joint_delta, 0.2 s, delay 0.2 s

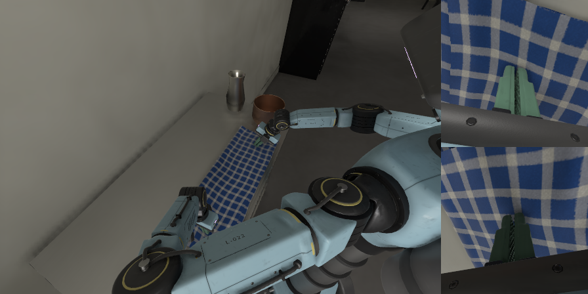R joints 68 -2 -92 58 -117 55 -69, 540 103 18, 30 29 -91, -64 -64 -42, 3. L joints 76 100 -114 120 80 -59 -24, 201 458 15, -10 -10 -99, 70 70 -14, 3. Torso joints 400. Camera -74 482 743, 65 -20 -73, -30 -96 -1

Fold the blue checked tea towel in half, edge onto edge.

R505504500510502504496504 L503506511508500486506504
